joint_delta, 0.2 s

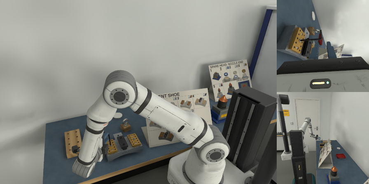R joints 26 48 113 -72 85 72, 348 -372 159, -65 -74 -19, -13 -14 98, 22. Torso joints 588. Base. Camera 543 343 806, -41 -78 -47, -88 47 0

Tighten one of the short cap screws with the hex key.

R499437538535426474500 B500500500
